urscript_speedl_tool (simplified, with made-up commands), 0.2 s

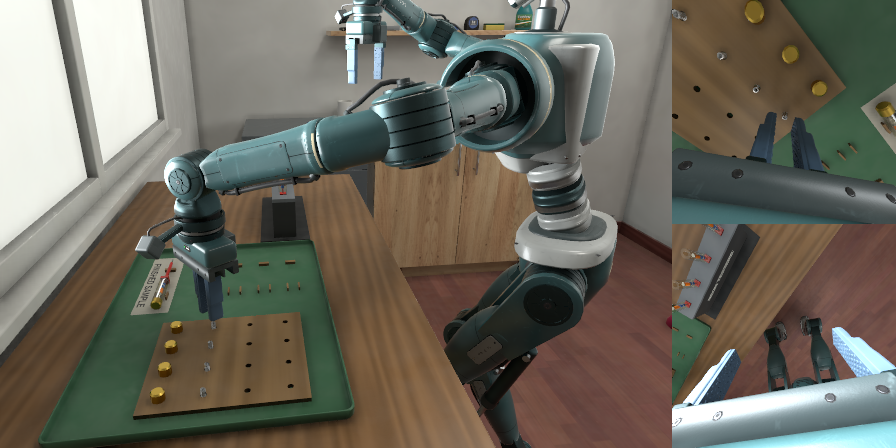R 71 111 1210, 0 100 0, 55 0 84, 110. L -191 394 635, 0 100 0, -67 0 75, 20. Base. Camera 442, 0 38 93, 100 0 0

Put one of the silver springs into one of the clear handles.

right: speedl(in_tool([0.000, 0.000, 0.000, 0.00, 0.00, 0.00]), a=5)
right: rq_move(0)
left: speedl(in_tool([-0.003, 0.003, 0.036, 0.00, 0.00, 0.00]), a=5)
left: rq_move(210)
set_base([0.000, 0.000, 0.00])
